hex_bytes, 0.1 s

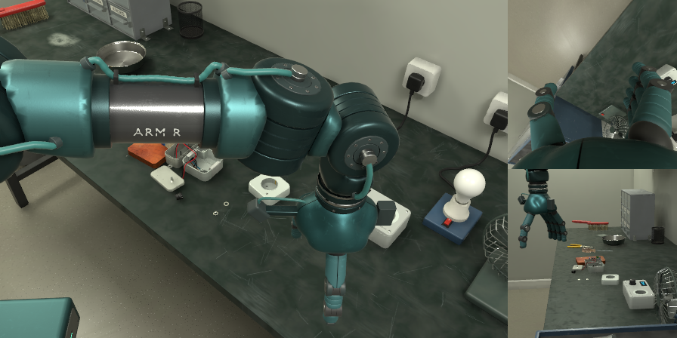R 108 568 387, 0 100 0, -1 0 100, 118, tips 0 -70 145, 35 66 147, 12 66 147, -12 66 147, -35 66 147. Camera 840, 1 70 71, 100 -2 0

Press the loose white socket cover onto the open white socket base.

83A90F8558028048A72B380081B802800824800800824800800824800800824800
